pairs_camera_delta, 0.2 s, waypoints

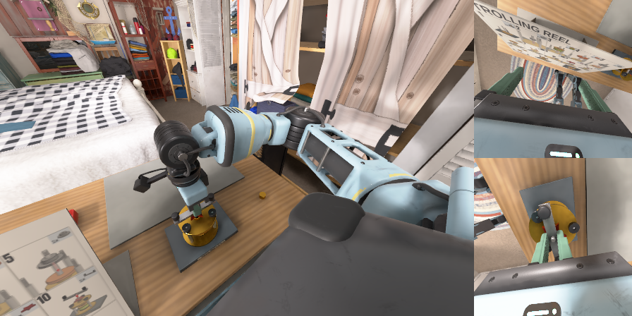R -114 135 426, 0 77 63, -59 -51 62, 17. L -426 149 80, 0 78 63, 75 -42 52, 110. Base. Head -42 39. Camera 504, 0 -78 -63

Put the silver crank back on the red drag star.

R: position x=+0 y=+1 z=+1 grip=+17 | L: position x=+0 y=+0 z=+0 | base forward=+0 left=+0 turn_left=+0.0
